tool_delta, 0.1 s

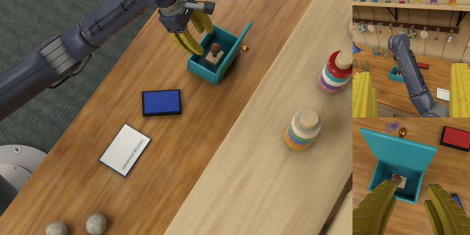R 62 1298 721, 48 86 -16, -38 4 -92, 48. L -335 1030 784, 94 19 -27, -25 -13 -96, 110. Camera 1460, 0 93 36, 100 0 0

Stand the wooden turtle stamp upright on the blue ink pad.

R485470523497502498499 L500500500
